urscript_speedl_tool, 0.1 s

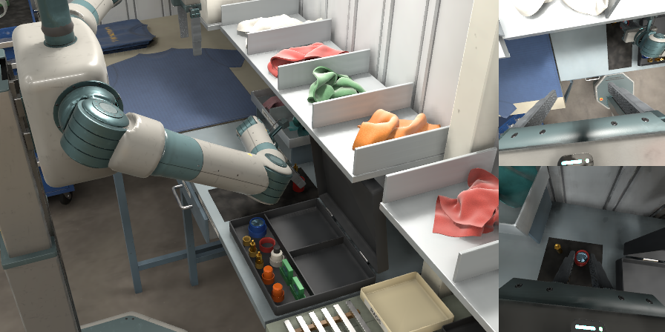R 124 1151 1544, 54 82 20, 35 0 -94, 35. L -193 775 1737, 0 100 0, 35 0 -94, 128. Base. Camera 1191, -1 58 82, 100 2 0

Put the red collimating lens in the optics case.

speedl(in_tool([0.028, -0.002, -0.041, 0.00, 0.00, 0.00]), a=5) # right
rq_move(195) # right
speedl(in_tool([0.000, 0.000, 0.000, 0.00, 0.00, 0.00]), a=5) # left
rq_move(0) # left
set_base([0.000, 0.000, 0.00])
